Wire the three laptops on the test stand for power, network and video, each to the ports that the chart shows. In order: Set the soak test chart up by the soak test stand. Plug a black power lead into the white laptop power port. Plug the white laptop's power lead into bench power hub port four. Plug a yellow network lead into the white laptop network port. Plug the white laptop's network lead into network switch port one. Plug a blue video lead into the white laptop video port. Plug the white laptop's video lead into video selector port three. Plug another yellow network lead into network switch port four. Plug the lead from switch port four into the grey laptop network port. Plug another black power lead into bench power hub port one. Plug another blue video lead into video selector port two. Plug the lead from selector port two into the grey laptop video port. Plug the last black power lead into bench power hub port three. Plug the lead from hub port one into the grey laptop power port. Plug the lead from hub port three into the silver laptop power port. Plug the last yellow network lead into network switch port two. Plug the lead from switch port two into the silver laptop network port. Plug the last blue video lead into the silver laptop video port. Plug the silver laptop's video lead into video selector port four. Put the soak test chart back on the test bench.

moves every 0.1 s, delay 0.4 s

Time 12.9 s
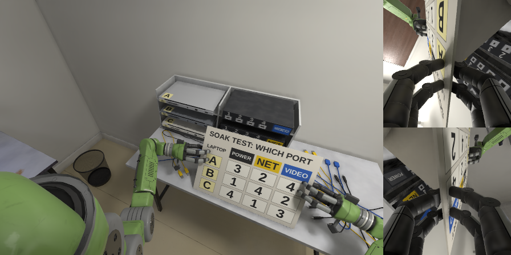C541 R601641326425503566442450436000t518496645i518509645m482509646r482496646e584639241 L516639365599504488508550586000t518504645i518490645m482490645r482504645e457640295 E525541

hold
R501499499 L498499500
R501496499 L498497500
R501491499 L499492500
R500485499 L498486499
R500477498 L497477499
R500468499 L497468499
R500460499 L498460500
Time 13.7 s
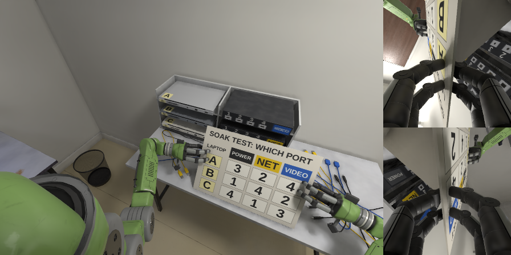C541 R601641326425503566442450436000t518496645i518509645m482509646r482496645e584639241 L516639365599504488508551586000t518503645i518491645m482491645r482504644e457640295 E525541

R500452499 L499454500
R501448499 L499450500
R501447498 L499448498
R501448498 L499447498
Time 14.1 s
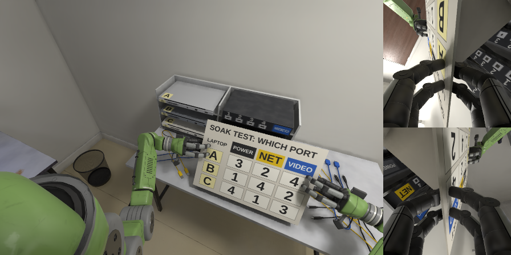C541 R601633326425503566442450436000t518496645i518508645m482508646r482496645e584638241 L516631365599504488508551586000t518503645i518491645m482491645r482504644e457639295 E525541

R501447498 L499447500
R502448500 L500449503
R503450503 L501450506
R504451507 L502450509
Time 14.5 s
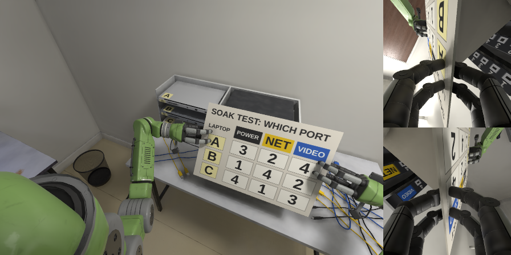C541 R601610326425503566442450436000t518496645i518508645m482508646r482496645e587634243 L516608365599504488508551586000t518503645i518491645m482491645r482504644e457635299 E525541

R506452510 L503450511
R507453512 L504451512
R507455512 L504454513t500474481i500537475m500536475
R505462510 L503461511
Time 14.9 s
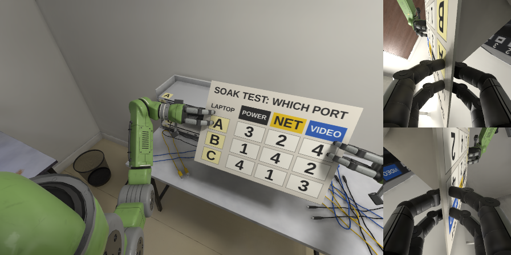C541 R602588328425503566442450436000t518496645i518508645m482508646r482496645e593627248 L517587367599504488508551586000t518503645i518491645m482491645r482504644e457627307 E525541

R504472506 L502472507
R502483502 L500483503
R501492500
hold
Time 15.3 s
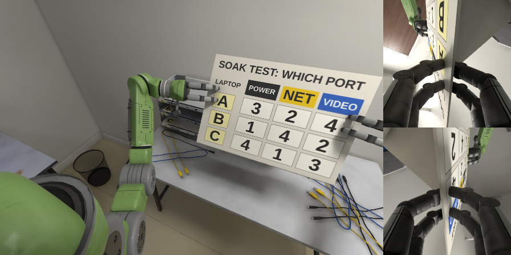C541 R604570333425503566442450436000t518496645i518508645m482508646r482496645e601615255 L519567372599504488509550586000t518503645i518491645m482491645r482504644e457616318 E525541

L499499500
hold
B502501500
B508502500
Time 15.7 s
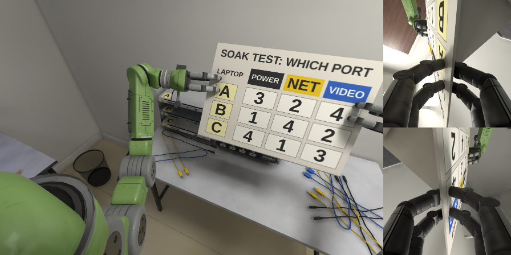C541 R605564335425503566442450436000t518496645i518508645m482508646r482496645e603609257 L520562374599504488508551586000t518503645i518491645m482491645r482504644e458610322 E525541

R500499499 B517503500
B527504500
B535505500
B541506500
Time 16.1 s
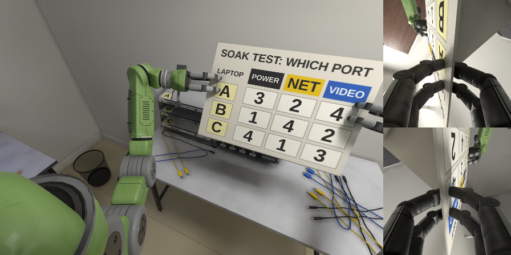C541 R605564335425503566442450436000t518496645i518508645m482508646r482496645e603609257 L520562374599504488508550586000t518503645i518491645m482491645r482504644e458610322 E525541

B545507501
B549508501
B550508500
Ri500463474m500461472r500538469 B550508500
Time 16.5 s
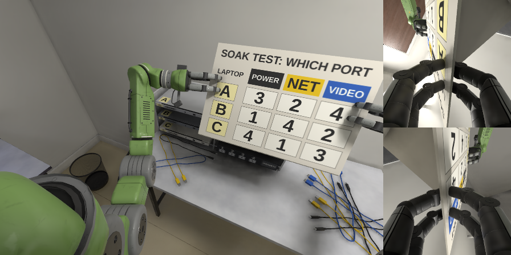C541 R605564335425503566442450436000t518496645i518508645m482508646r482496645e604609259 L520561375599504488508550586000t518503645i518491645m482491645r482504644e459610324 E525541

B547508500
B544507500
B538506500
B532505501
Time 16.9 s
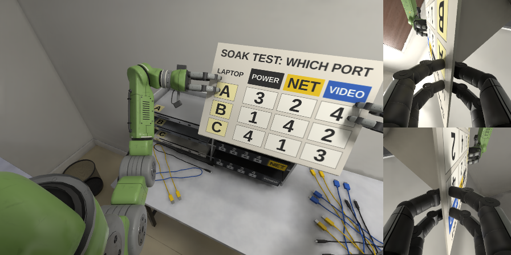C541 R605564335425503566442450436000t518496645i518508645m482508646r482496645e603609255 L520562374599504488508551586000t518503645i518491645m482491645r482504644e457610319 E525541

B523504500
B514503500
L497498496500499500500
hold
